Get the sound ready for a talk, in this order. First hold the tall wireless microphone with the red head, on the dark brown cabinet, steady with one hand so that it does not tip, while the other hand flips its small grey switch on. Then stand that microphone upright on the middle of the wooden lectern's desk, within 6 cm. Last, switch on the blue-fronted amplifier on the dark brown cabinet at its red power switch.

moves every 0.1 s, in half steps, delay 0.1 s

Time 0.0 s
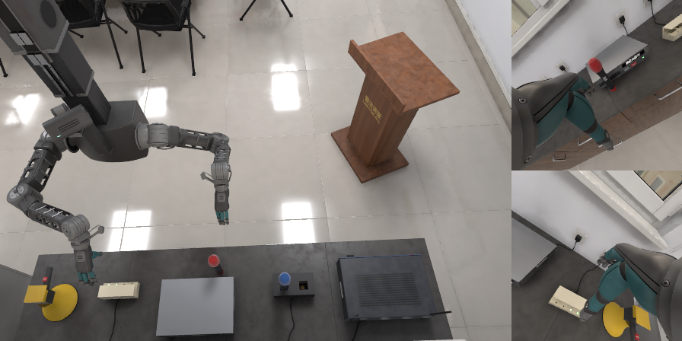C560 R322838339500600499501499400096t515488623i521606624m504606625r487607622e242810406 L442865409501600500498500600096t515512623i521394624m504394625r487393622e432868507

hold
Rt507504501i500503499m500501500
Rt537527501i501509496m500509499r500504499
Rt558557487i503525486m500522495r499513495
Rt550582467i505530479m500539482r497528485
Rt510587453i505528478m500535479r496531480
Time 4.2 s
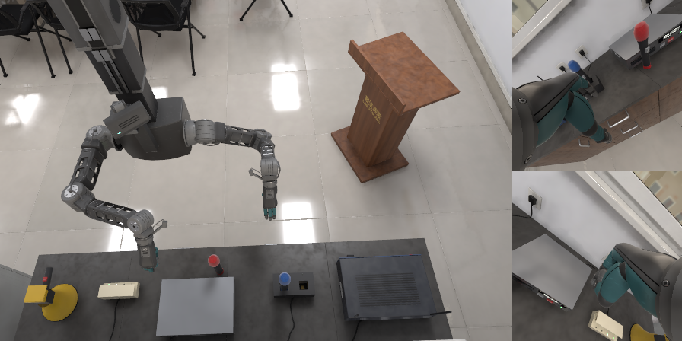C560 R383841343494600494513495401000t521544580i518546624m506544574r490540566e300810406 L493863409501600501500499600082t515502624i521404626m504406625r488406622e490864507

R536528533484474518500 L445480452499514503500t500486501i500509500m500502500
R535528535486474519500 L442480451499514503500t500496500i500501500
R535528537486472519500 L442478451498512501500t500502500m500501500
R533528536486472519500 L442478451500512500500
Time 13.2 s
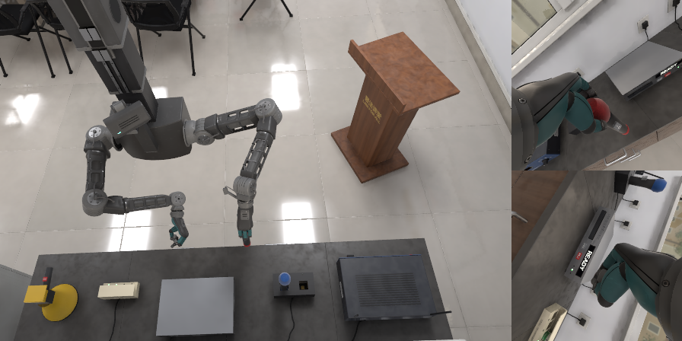C560 R375889376439540431578515439000t521544580i517548625m506544574r490540566e306821405 L475844383500600499495501600044t515481624i521422625m503422625r488429622e499788497

R395496488501526502500e435488499 L593464550502474499500e475464565
R394494486500526500500e432488503 L590464549502472499500
R396494485500524500500e435478506 L590464549502472499500
R396494485500524500500e451450508 L590464549501474497500
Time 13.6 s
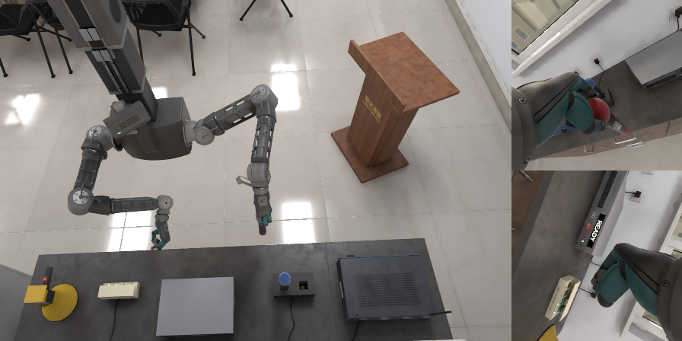C560 R351888374427540444565515426000t521544580i517548625m506544574r490540566e291817406 L495837395499600500474500597044t515481624i521422625m503422625r488429622e494782510

R394496486501524502500e461442510 L590462549501474497500
R396494485500524500500 L592460548500472500500
R397496487500526500500 L589462547500472500500
R395494488500526500500 L588460548502474499500
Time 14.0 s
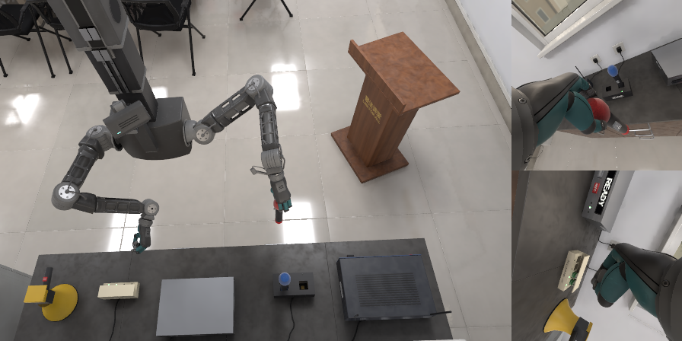C560 R328887371419540458552515416000t521544580i517548625m506544574r490540566e280809408 L514829406499600499455500589044t515481624i521422625m503422625r488429622e489778518

R398496489501524502500 L587456546502474499500
R402494489500522500500 L581452544501474497500
R416496492500518500500e444498526 L568456537501478497500
R432496494500516500500 L553466528500482500500e489488500
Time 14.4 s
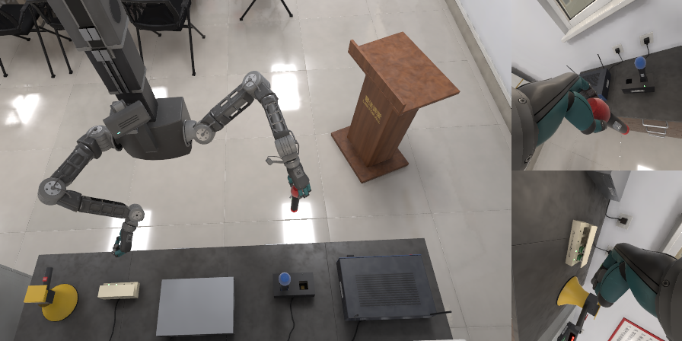C560 R306885369413541472536515408000t521544580i517548625m506544574r490540566e266806414 L532819417500600500439500579044t515481624i521422625m503422625r488429622e487777521

R455498497500510500500 L536476517500488500500
R478498499498506501500 L520482511
R491500499 L509490505
L503496501500498500500
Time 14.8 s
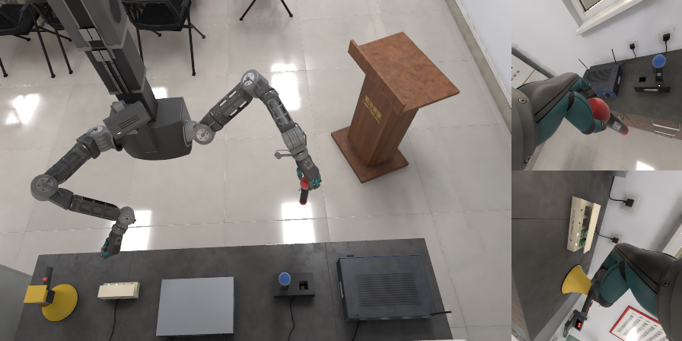C560 R298885369411540478530515406000t521544580i517548625m506544574r490540566e262806416 L538815421500600500433500574044t515481624i521422625m503422625r488429622e486776521

hold
hold
hold
B500501502
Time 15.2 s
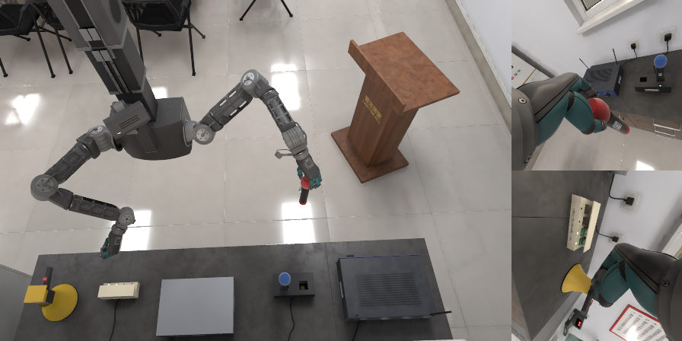C560 R297885369411540478530515406000t521544580i517548625m506544574r490540566e262806416 L538815421500600499433500574044t515481624i521422625m503422625r488429622e486776521

B500505505
B500511509
B500516513
B500520517
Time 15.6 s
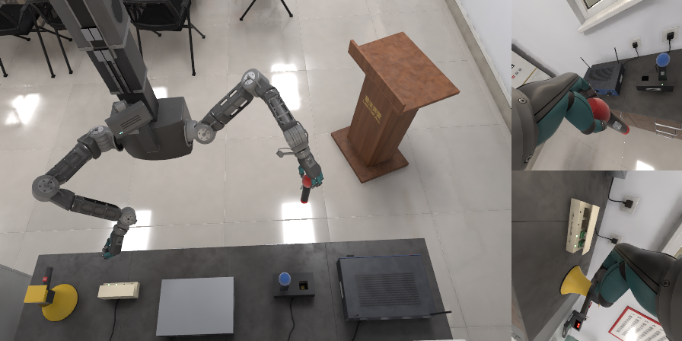C560 R303885368411540476532515406000t521544580i517548625m506544574r490540566e268806414 L543815424500600499431500573044t515481624i521422625m503422625r488429622e489776524

B501524521
B502529525
B502534528
B503538531
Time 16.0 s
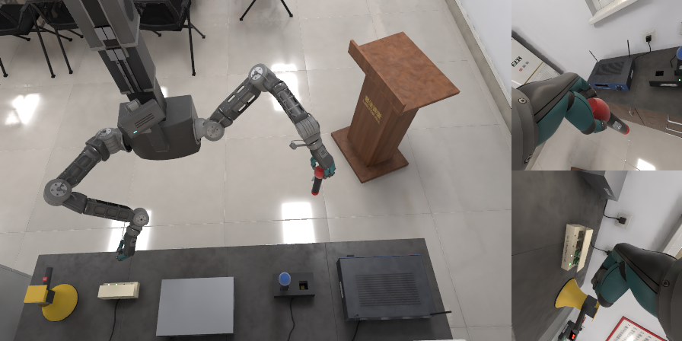C560 R323885364413540471538515409000t521544580i517548625m506544574r490540566e287806407 L558815436500600499426500568044t515481624i521422625m503422625r488429622e499776533

Lt504461486m502517495 B505542535
B507546538
B508550540
B510554543
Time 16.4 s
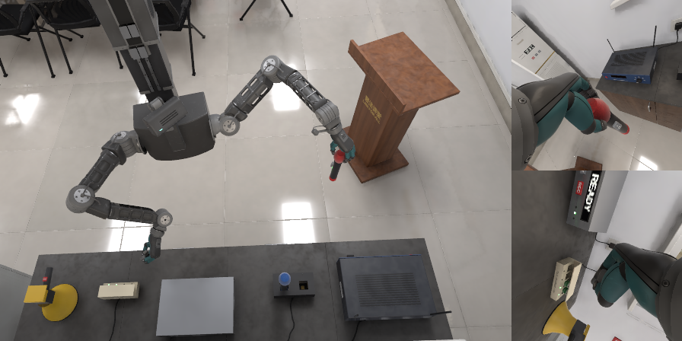C560 R357885359417540461547515413000t521544580i517548625m506544574r490540566e318806398 L583815457500600499420500559044t515481624i521422625m504422625r488429622e515776547

L503498501502500499500 B513557546
R502500499 B516560548
L502496499 B519563549
B522564551
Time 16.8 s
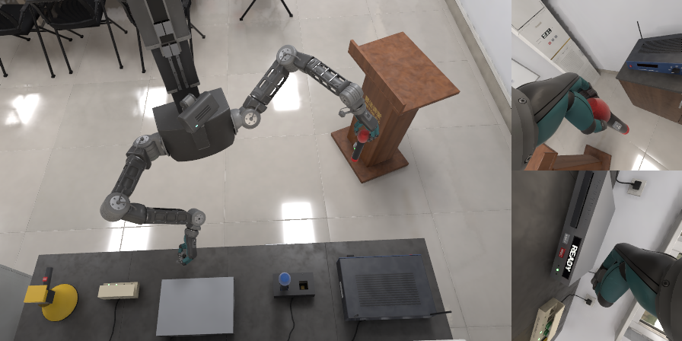C560 R403885356423540450559515421000t521544580i517548625m506544574r490540566e360806388 L614815484500600500412500548044t515481624i521422625m504422625r488429622e534775564

B526565553
B529566554
B531567554
B535566555
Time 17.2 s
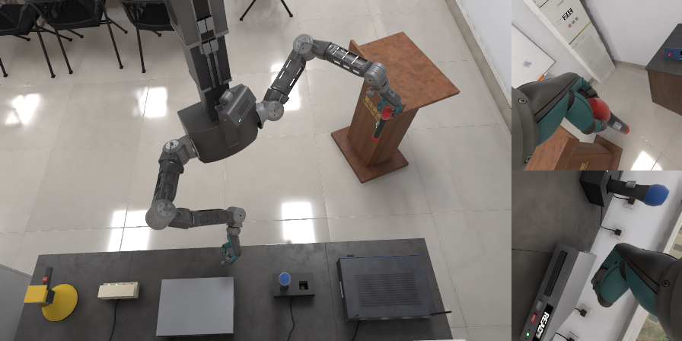C560 R457885356432540438571515431000t521544580i517548625m506544574r490540566e410806380 L645815516500600500406500533044t515481624i521422625m504422625r488429622e553775581

B538564555
B540562555
B542560554
B544557554
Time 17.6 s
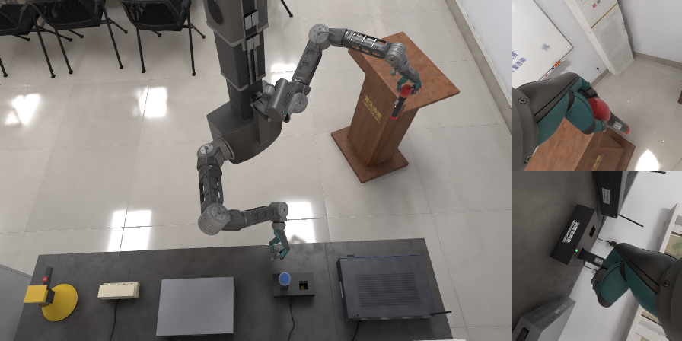C560 R514885360443540428581515444000t521544580i517548625m506544574r490540566e463806374 L672815549500600500401500517044t515481624i521422625m504422625r488429622e571775597

B546554553
B546551552
B546547550
B546542548
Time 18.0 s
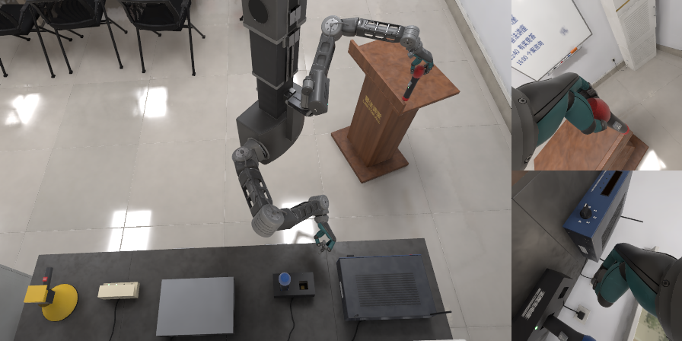C560 R567885367455540420589515458000t521544580i517548625m506544574r490540566e514806373 L693815579500600500400500501044t515481624i521422625m504422625r488429622e585775609

B545539546
B543535544
B541531542
B539528539
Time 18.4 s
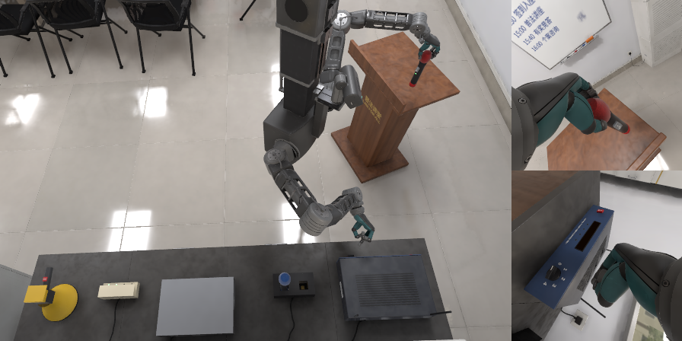C560 R610885376467540415594515470000t521544580i517548625m506544574r490540566e556806374 L706815603500600500401500487044t515481624i521422625m504422625r488429622e594775618

B537524535
B534520532
B530517529
B526515526
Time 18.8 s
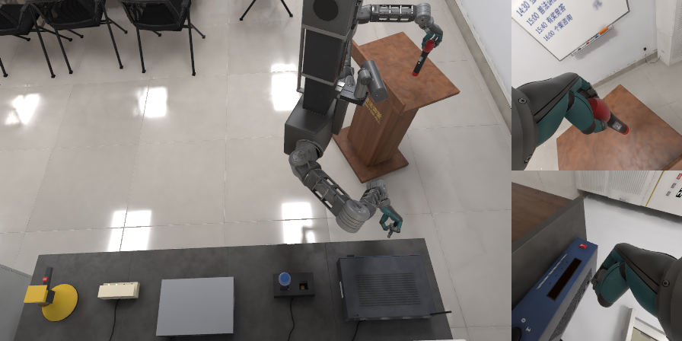C560 R642885384476540412597515480000t521544580i517548625m506544574r490540566e586806376 L713815620500600500403500477044t515481624i521422625m504422625r488429622e600775623

Lt505461486 B523512522
B519509518
B515507514
B511505511
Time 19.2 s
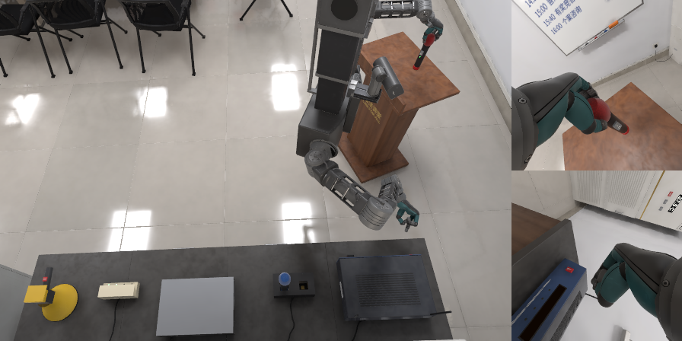C560 R660885390482540410598515487000t521544580i517548625m506544574r490540566e603806378 L716815630500600500404500471044t516481624i521422625m504422625r488429622e603775625

B506503507
B502501503
hold
hold
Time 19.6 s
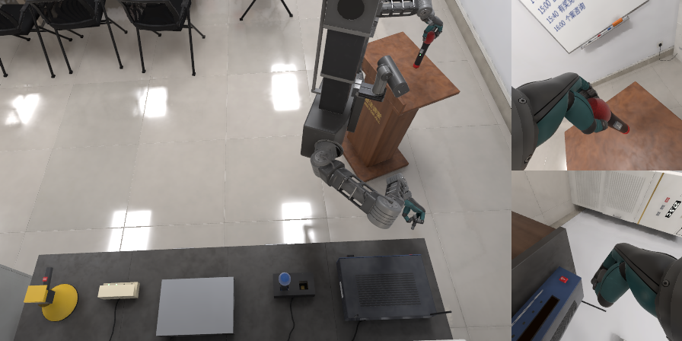C560 R664885391483540410598515488000t521544580i517548625m506544574r490540566e606806378 L716815632500600500405500469044t517481624i521422625m504422625r488429622e603775625

hold
hold
L498502516
L497506534
